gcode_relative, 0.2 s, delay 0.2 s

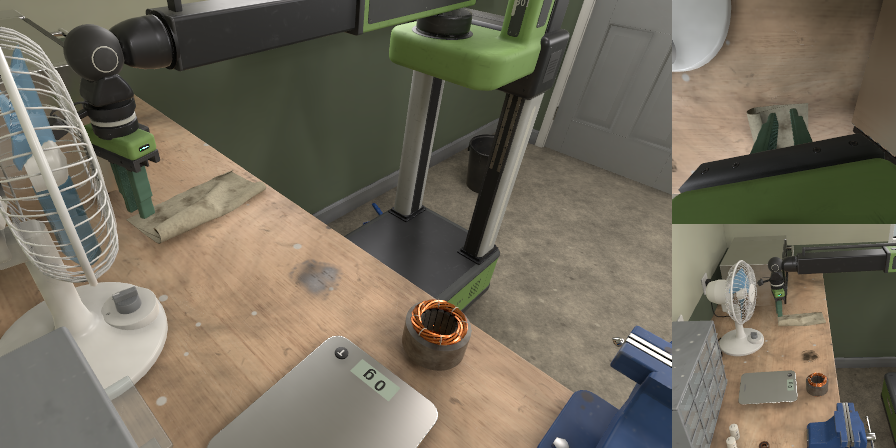R 940 35 48, 0 0 -100, 26 -97 0, 22. Camera 1135 706 498, -56 -56 -61, -72 69 3

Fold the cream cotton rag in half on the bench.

G91 G1 X-0.1 Y0.1 Z-11.9
